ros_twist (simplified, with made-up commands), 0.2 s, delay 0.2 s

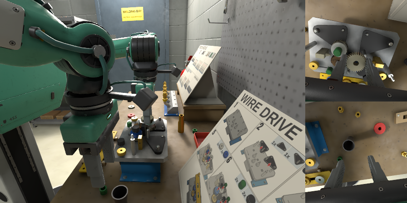R 534 -188 163, 0 0 -100, 21 -98 0, 48. L 543 55 152, -1 1 -100, 20 -98 -1, 38. Base. Camera 693 -383 379, -27 90 -36, 96 27 -4

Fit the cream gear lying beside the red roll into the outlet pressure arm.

right_twist: {linear: {x: 0.000, y: 0.000, z: 0.000}, angular: {x: 0.00, y: 0.00, z: 0.00}}
right_gripper: {position: 0.048}
left_twist: {linear: {x: 0.004, y: -0.002, z: -0.026}, angular: {x: 0.00, y: 0.00, z: 0.00}}
left_gripper: {position: 0.000}
cmd_vel: {linear: {x: 0.000, y: 0.000}, angular: {z: 0.00}}
